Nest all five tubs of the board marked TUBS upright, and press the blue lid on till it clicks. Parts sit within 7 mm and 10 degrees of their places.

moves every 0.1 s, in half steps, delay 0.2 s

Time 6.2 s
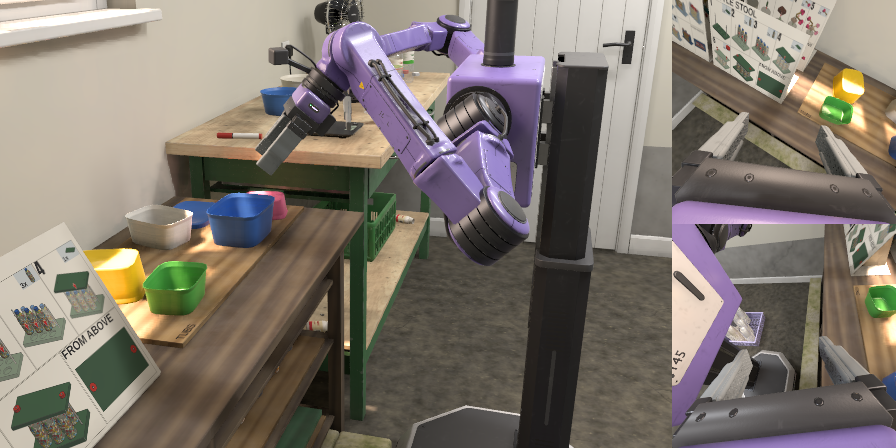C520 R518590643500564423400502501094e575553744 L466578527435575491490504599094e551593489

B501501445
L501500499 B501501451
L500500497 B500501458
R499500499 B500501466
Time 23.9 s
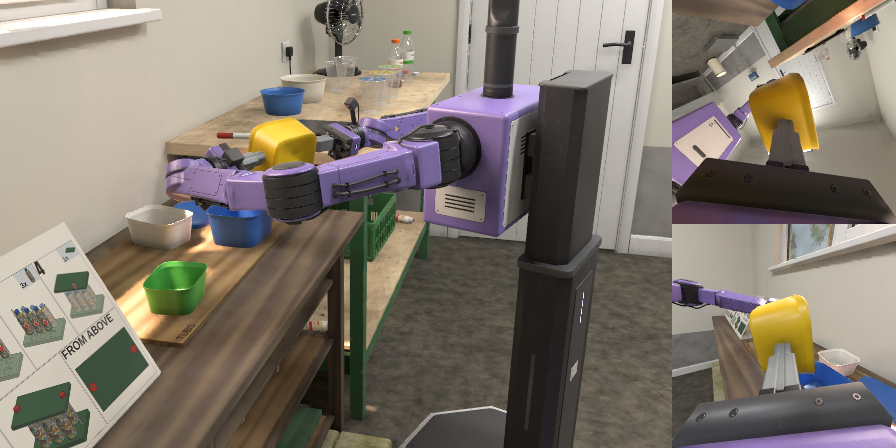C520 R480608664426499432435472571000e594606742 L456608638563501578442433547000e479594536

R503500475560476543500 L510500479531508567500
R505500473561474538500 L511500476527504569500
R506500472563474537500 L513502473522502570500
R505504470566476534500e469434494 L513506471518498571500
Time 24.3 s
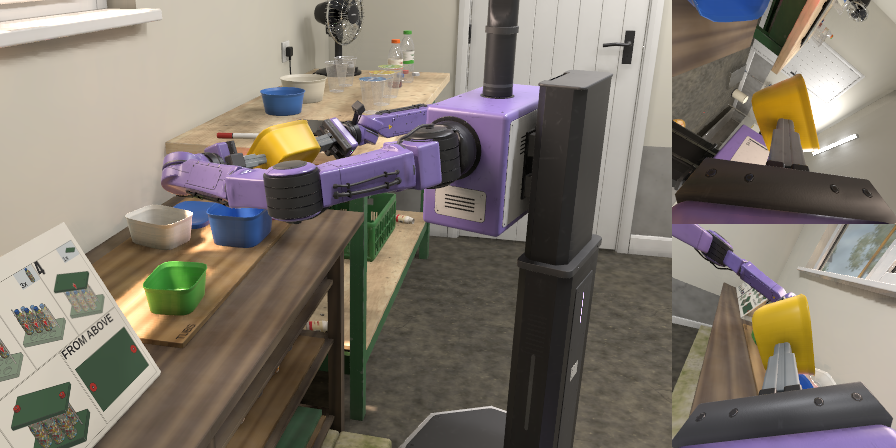C520 R480609662436504423442432545000e590602742 L456608635565510575478407531000e480594534

R505508468567476530500 L515510469515494571500
R505518465570478527500 L515518466511490572500
R507530463570480524500 L518530464507486571500
R507550461568482513500 L518550461496480565500
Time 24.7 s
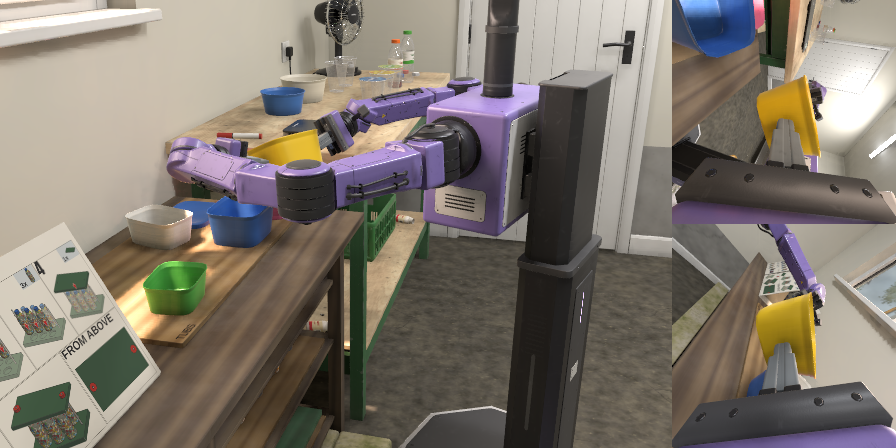C520 R481609657445524420456410504000e585591741 L458609629556528578521404519000e486591526

R507570461561484503500 L519570459486474555500
R504590466550488494500e445428448 L518588467479476539500
R502602473536492488500e443462452 L516600476480480525500e545492471
R500608483524494488500e446494460 L510606490483488514500
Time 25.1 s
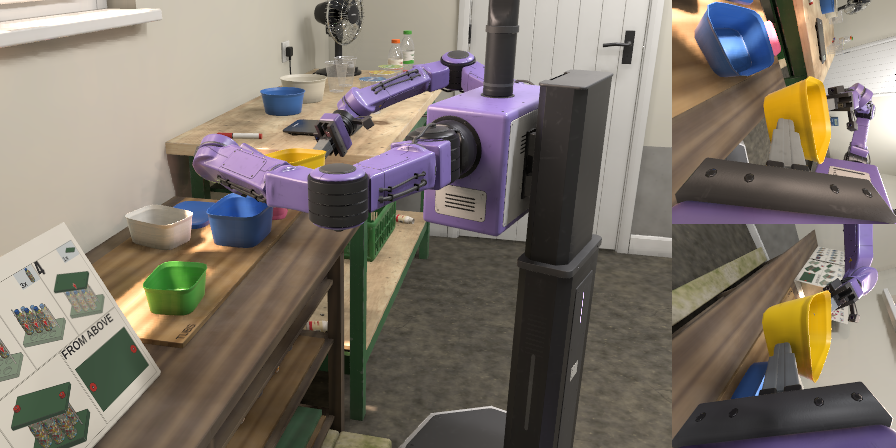C520 R483618651451551430466414462000e578573736 L460617621530547583556421525000e500589513

R499608490516496491500e454514472 L508610500487492507500
R499608493509498495500e462532481 L507608504491496503500
R502604493e468542486 L507604504
R502594493e471550489 L506594506
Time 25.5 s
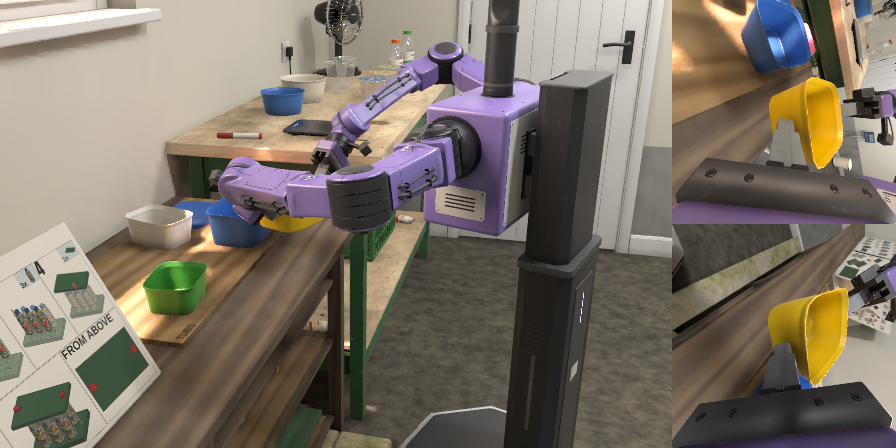C520 R483637649458566439462425445000e569569729 L461636617514559579562432539000e505589509

R500582494e476550492 L506584506
R500568494e482542492 L506572506
R502556493e485538493 L506558506
R500534494 L504536504
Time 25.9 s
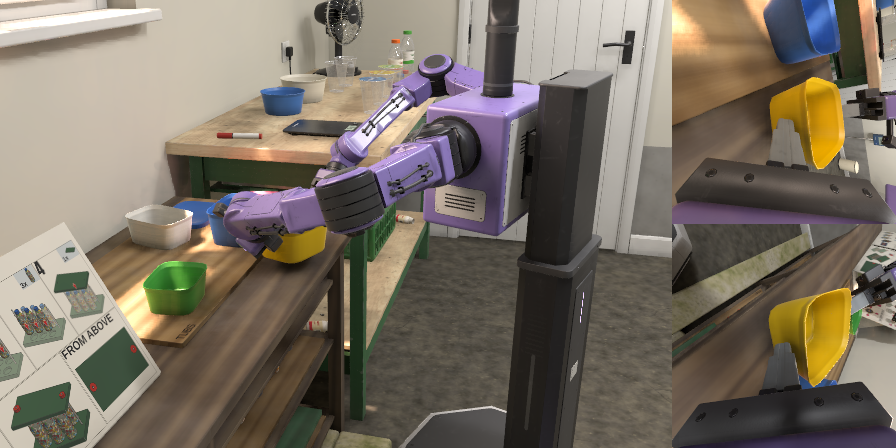C520 R483654649459568440461427444000e564578727 L462654617513561578562433541000e502590511

R502518493
hold
hold
hold
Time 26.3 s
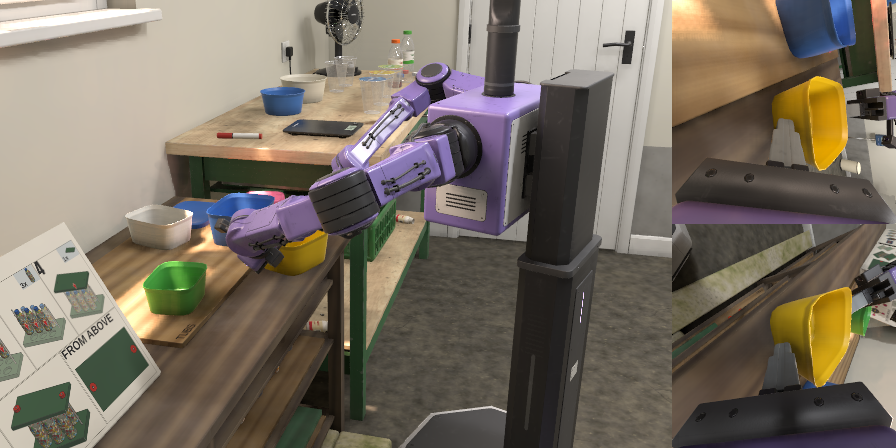C520 R483661649458567440462426444000e563582727 L462661616513560579562433541000e499591513

R512492516 L495496486
R526476536 L485484467
R535438552 L480456447
R538408552504498502500 L487428443500502503512
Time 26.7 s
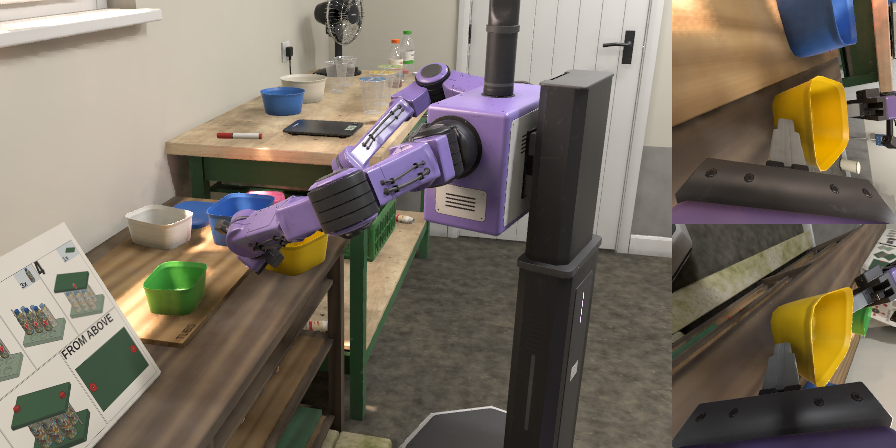C520 R484661649458568439462426444000e564582728 L462661616514561578562433541000e500591513

R541394558517490509500e578428533 L495410457495512513500
R546400566532482516500e583422523 L501408477491524525518
R556420585547472524500e591432521 L508420506486538535500
R564438599556466527500 L515436524483546541517
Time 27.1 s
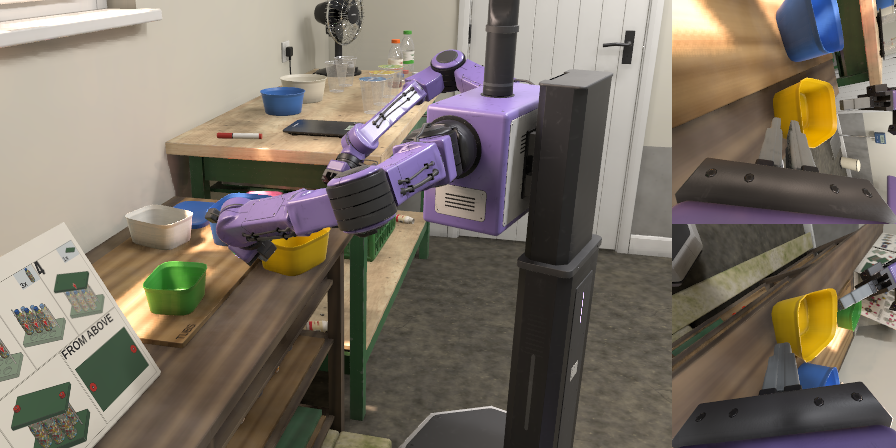C520 R490647659458569441464428441000e576573734 L459650607513561578565435540012e507589508

R569452605562460524500 L522454540482552542500
R568456604565458521500 L523470547483554543517
R565458598566456517500e596480508 L526484550483558541500
R563458598566454514500e593494508 L526492550483558538507
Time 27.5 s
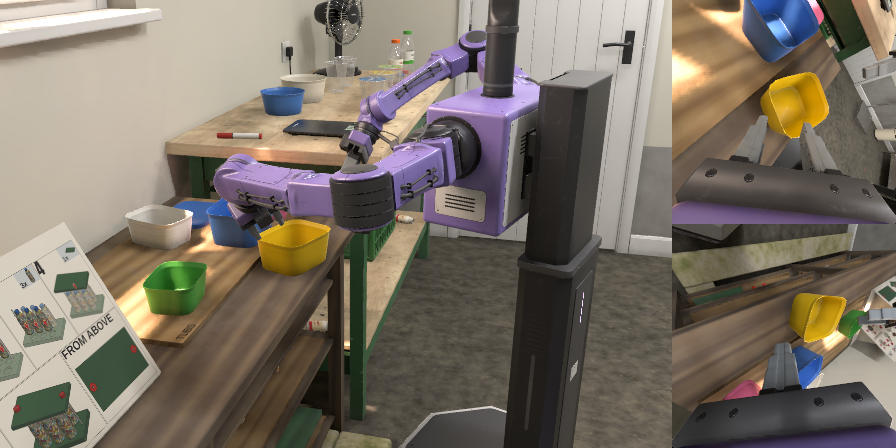C520 R501634676456579457489448415000e594562738 L461637610517572567587457525046e506588509

R563458598566454512500 L527498552484560535500
R565456601565452507500 L526504553486560532500
R568456604565452502500 L527514554487562529500
R569454605565452499500 L527526552487562527500
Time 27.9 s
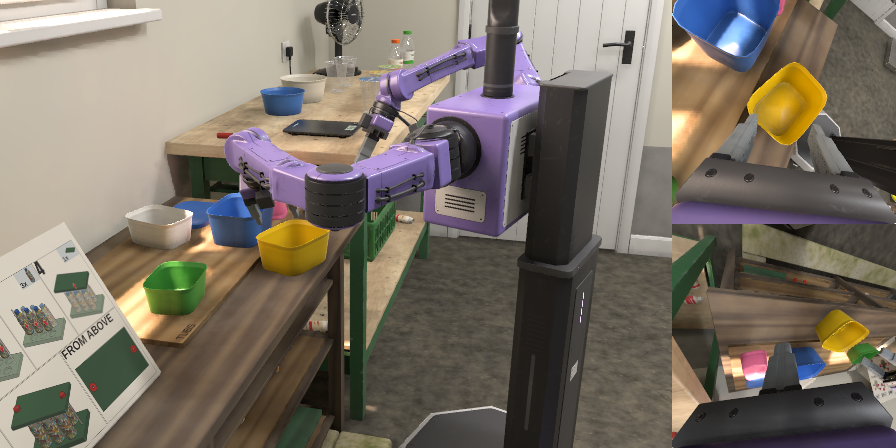C520 R513626694456587479519487403000e612560740 L466635619520583552598482492071e495590516

R569452605561454494500e579538499 L524542549487560524500e443518568
R570452602555458492500 L522554543490554521500
R560458586544468491500 L516558532493534513500
R546468566531478492500 L508552517497516506500
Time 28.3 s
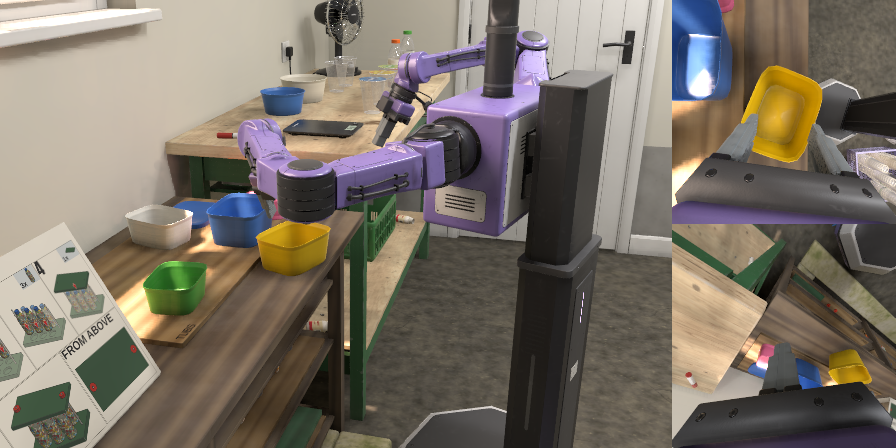C520 R526618713457590502548525416000e629564739 L471639628522591536589497455071e484592528

R527482537519488493500 L503532506
hold
L500502500
L500500500
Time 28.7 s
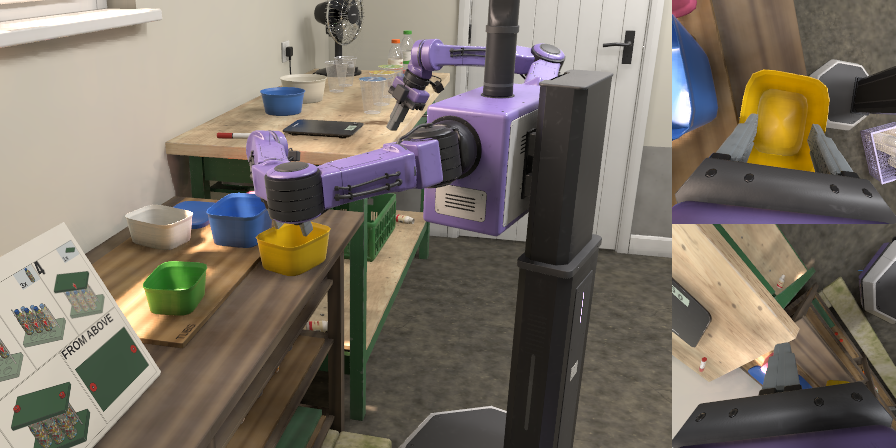C520 R535612726460590515562539432000e638572739 L473649633522593530581500441071e479595535

hold
L500504500
L501522499
L501540499
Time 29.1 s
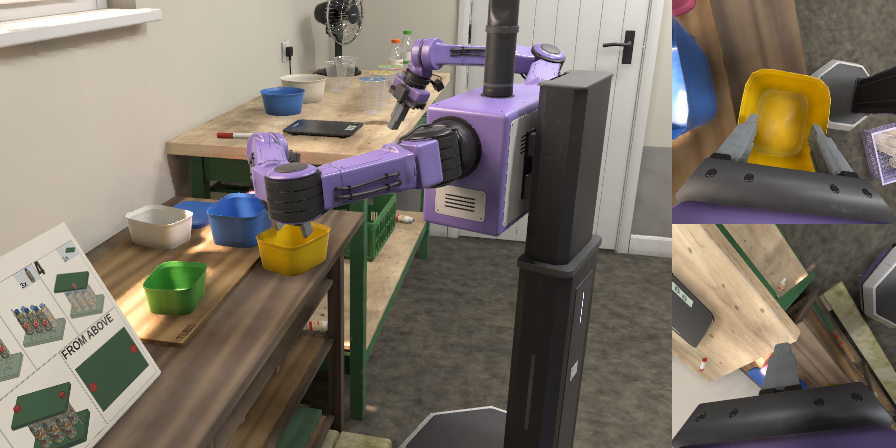C520 R536612727461591516563539432000e638571739 L473649633522593530581500441071e480595535

L500548500500498500500
L500542500
L500528500
L500514500500500500524
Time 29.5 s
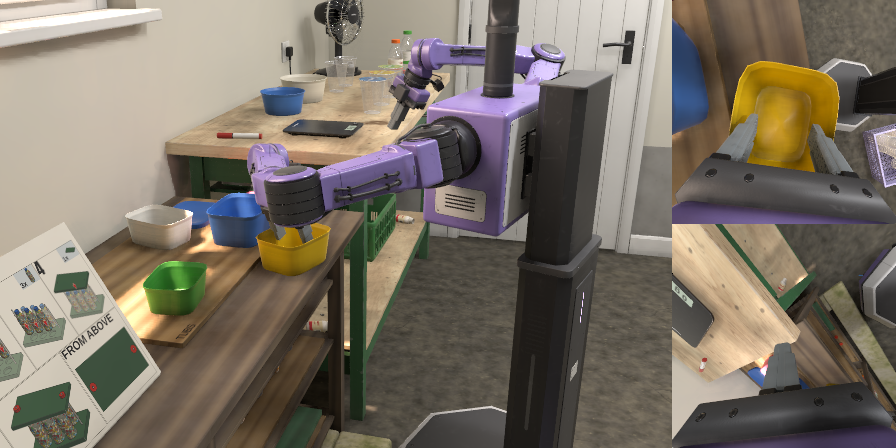C520 R536612727461591516563539432000e638571739 L473656633522593530581500442071e480596535

L500504500
L500498500
L500496500
L500492500
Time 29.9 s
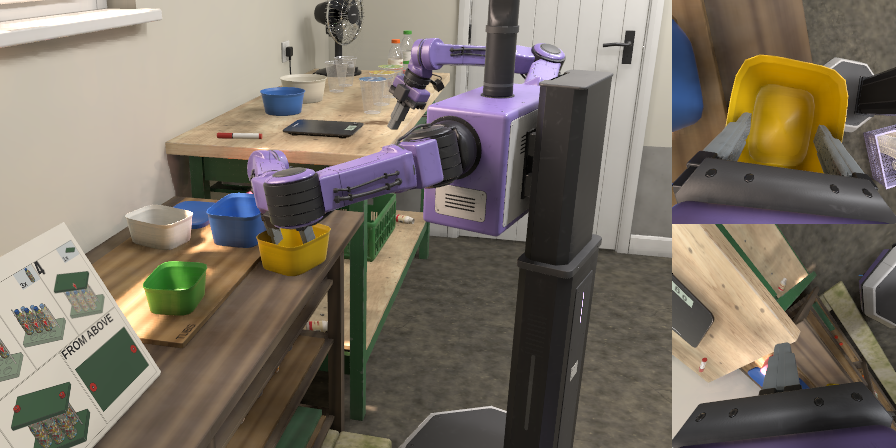C520 R536612727461591516563539432000e638571739 L473659633522593530581500442088e479597535

L500478500
L500456500500498500500
L497426503500492500500
L491400508500488500500
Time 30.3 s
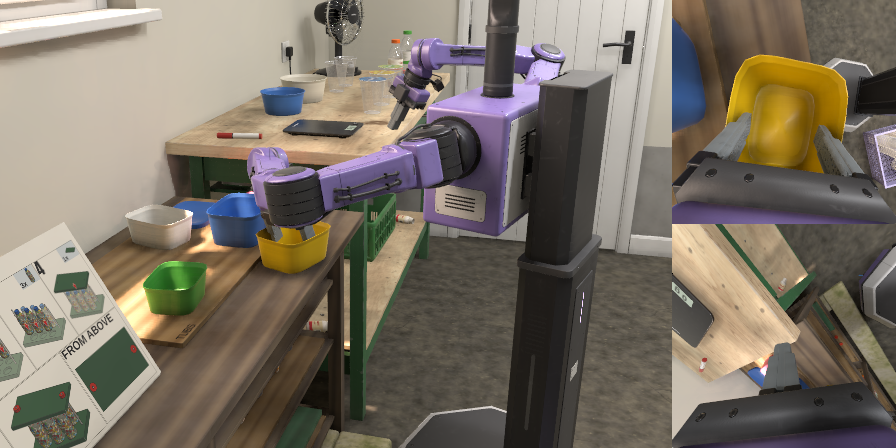C520 R536612726461591516563539432000e638571739 L473656633522593530581499442088e479597535

L478388523500484500500e490482515
L464390540500482500500
L442416561500478500500
R499500501 L424444580500478500500
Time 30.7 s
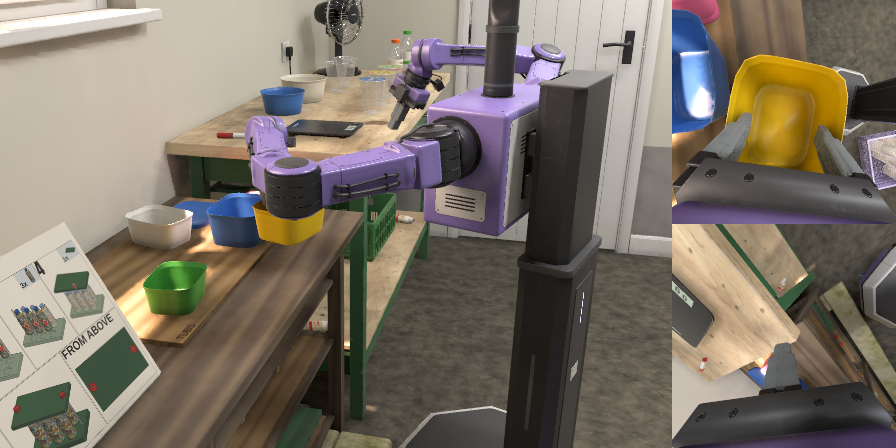C520 R536611726461591516563539432000e638571739 L471638635519593532586500449088e479593535

L413472591500478500500
L408490595501478501500
L410504594501480501500
L414510590501482501500
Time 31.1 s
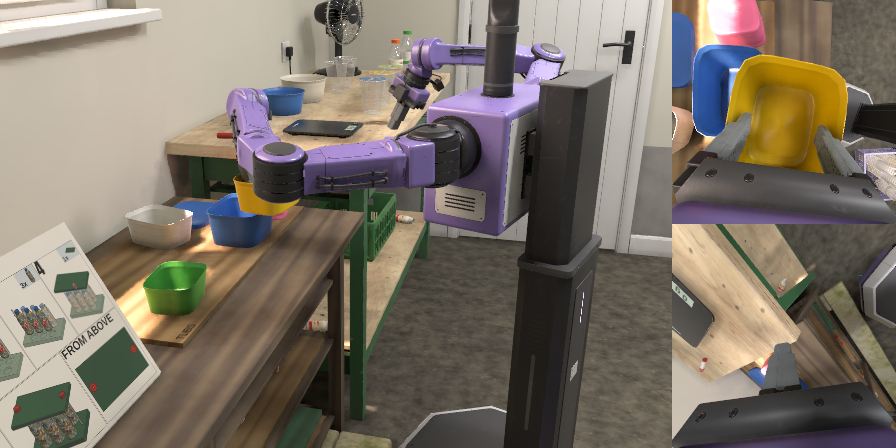C520 R535611727461591516563539432000e638571739 L457628650515593534592499461088e473590549

L427512575501486501500
L445512558501490501500
L467508535
hold
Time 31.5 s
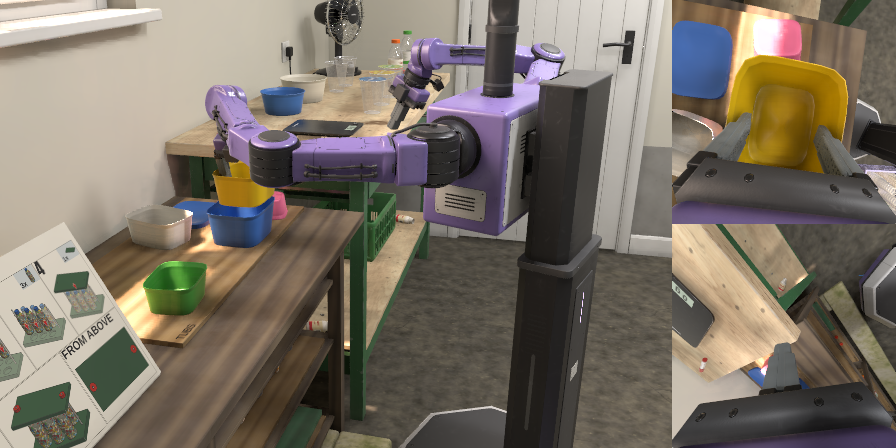C520 R535612727461591516563539432000e638571739 L442630666512593535596498471088e469589568

L496502501500498503500
hold
hold
L499514501501500501500
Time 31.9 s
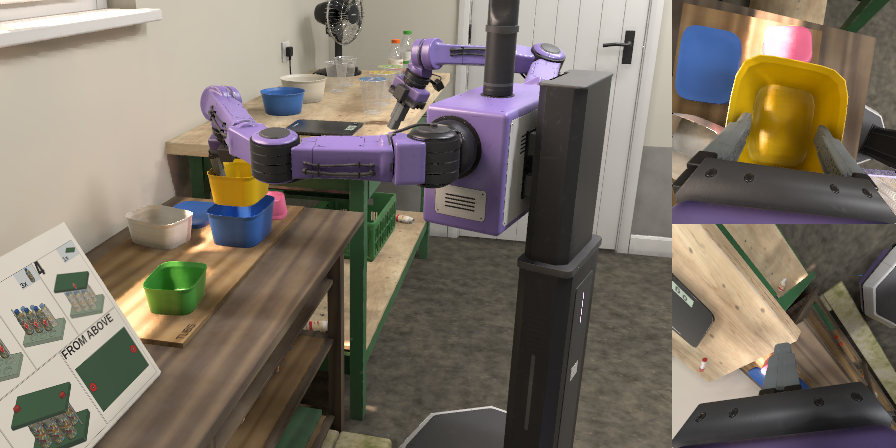C520 R536611727461591516563539432000e638571739 L439630669511593536596499473088e469589574

L499530501
L497548500
L497558500500500503500e502532496
L497566500
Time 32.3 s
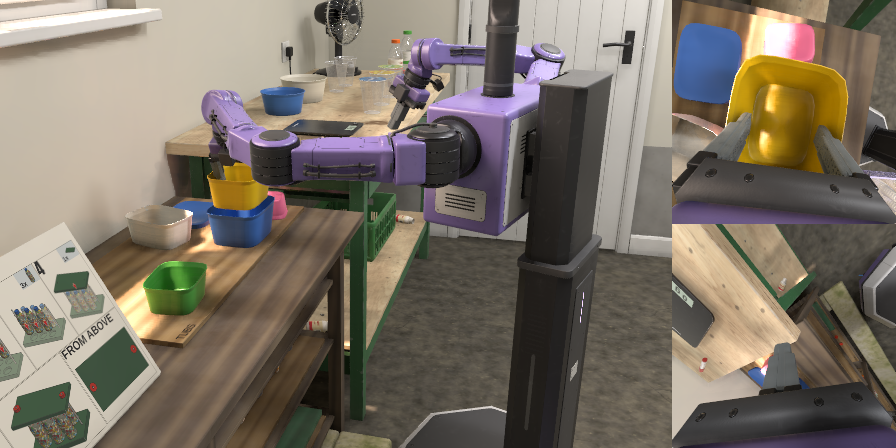C520 R536611727461591516563539432000e638571739 L439634669510593536596500473088e469590573

L500570500
L500566500
L500560500
L500548500
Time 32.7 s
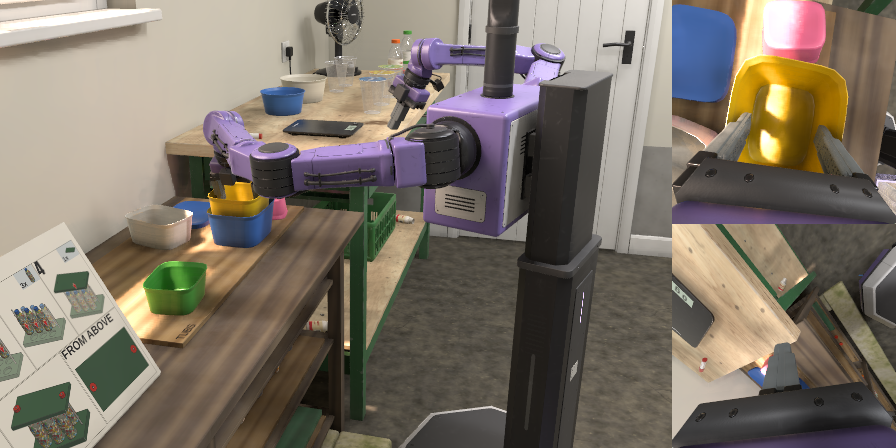C520 R535611727461591516563539432000e638571739 L439646669509593536596501473088e469596573

L501538499
L500520500
hold
L500504500
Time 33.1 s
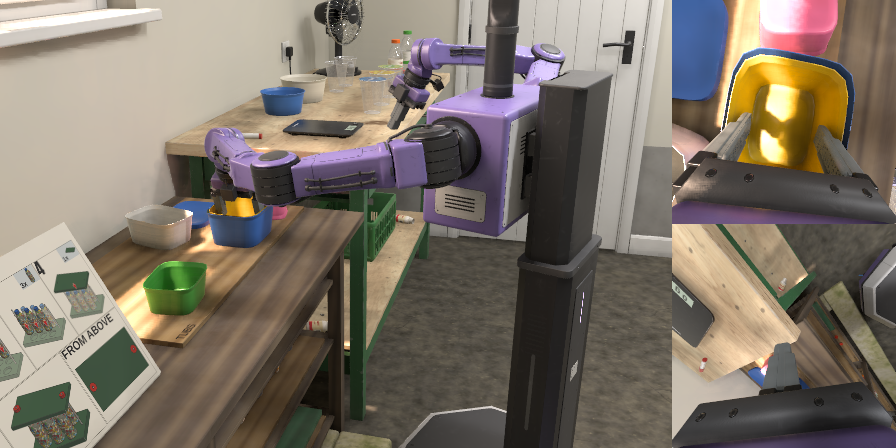C520 R535611727461591516563539432000e638571739 L439655669509593536596501473088e470600573

hold
L500504500500500500490
L500504500500500500490
L500504500500500500490
L500500500500500500492
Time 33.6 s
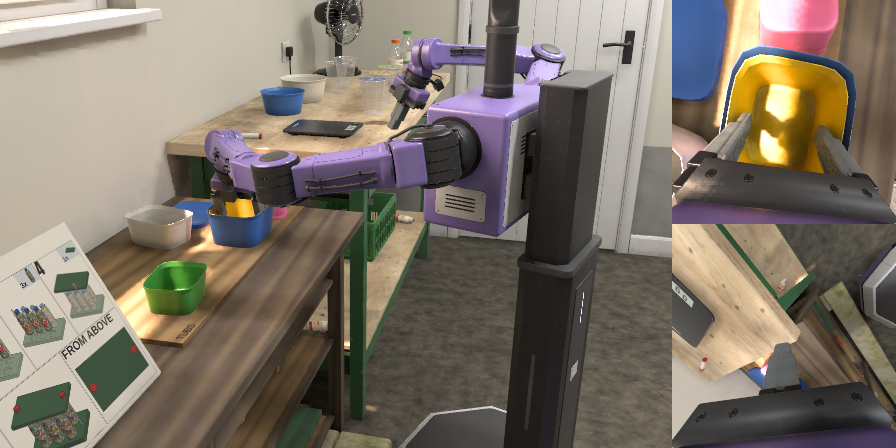C520 R536611727461591516563539432000e638571739 L439655669509593536596501473088e470600573

hold
hold
hold
hold
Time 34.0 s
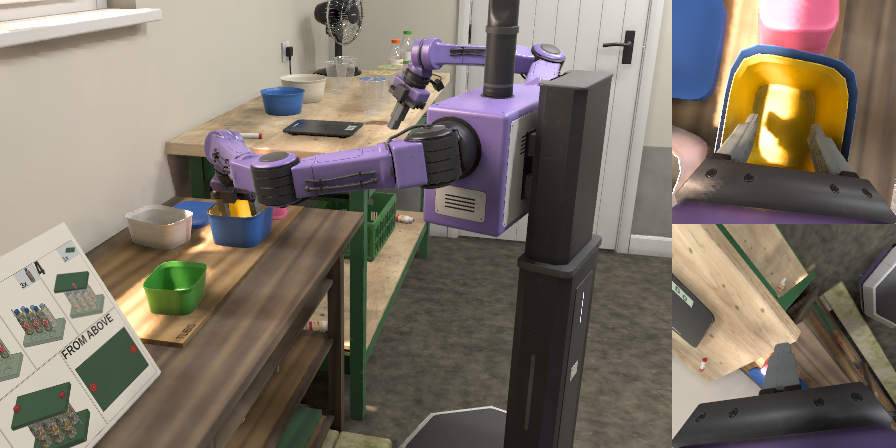C520 R536611727461591516563539432000e638571739 L439655669509593536596501473070e470600574

L500470500
L499440499501498501500
L490406498500488503500
L476392495497476503495
L445400494498454504500
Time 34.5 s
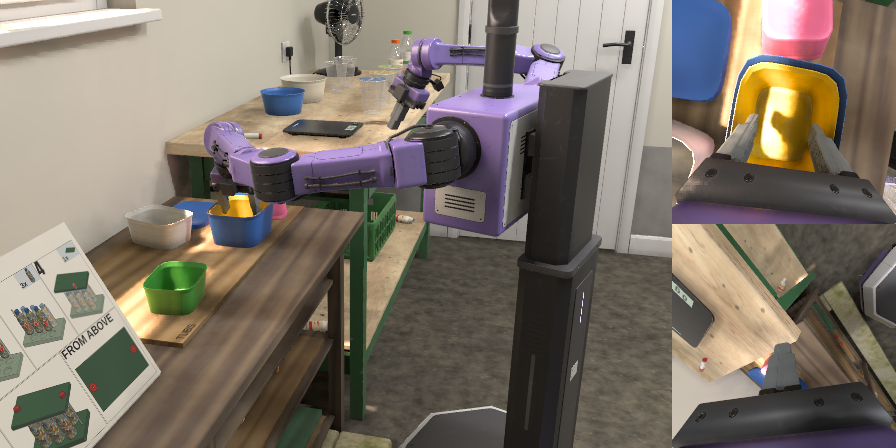C520 R535611727461591516563539432000e638571739 L438649669509593536597501474070e470598573

L417422491500436506493
L397452487503424509500e498486513
L393472486505422509500
L393490486510422510500
